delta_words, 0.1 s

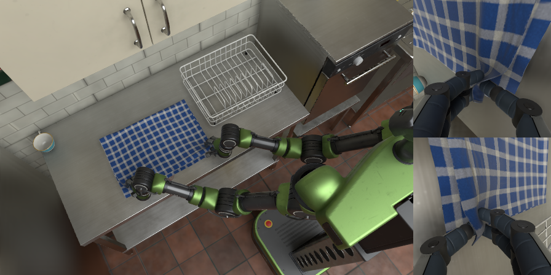R -24 1428 598, -50 75 43, -35 -63 69, 0, tips 0 -5 145, 12 2 147, -12 2 147. L -366 1429 410, -55 74 38, 36 62 -70, 0, tips 0 5 145, 12 -6 148, -12 -5 147. Camera 2360, -2 91 41, 100 3 0

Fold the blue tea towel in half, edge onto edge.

R right 3 near 23t500520489i500483490m500482491 L left 1 down 1 near 16t500477488i500519490m500518491
